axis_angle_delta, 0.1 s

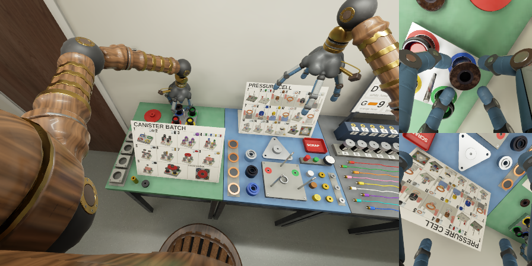R 750 -214 1237, 0 0 -100, 0 100 0, 195, tips 0 -110 179, 109 0 179, 0 109 179, -109 0 179. L 776 376 940, 2 19 -98, 6 98 19, 62, tips 0 40 178, 42 -1 178, -1 -42 179, -41 1 179. Base. Camera 108 23 1720, 54 18 -82, 31 -95 0

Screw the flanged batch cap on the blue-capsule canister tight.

right position: 0.0 0.0 -0.1; rotation: 0.95 -0.32 0.01 0.1; thumb: 0.0 0.0 0.0; index: 0.0 0.0 0.0; middle: 0.0 0.0 0.0; ring: 0.0 0.0 0.0
left position: 0.0 0.0 0.6; rotation: 0.00 0.00 1.00 22.8; gripper: 6.2; thumb: 0.0 0.1 0.1; index: 0.0 0.0 0.0; middle: 0.1 0.0 0.0; ring: 0.0 0.0 0.0
base: 0.0 0.0 0.0
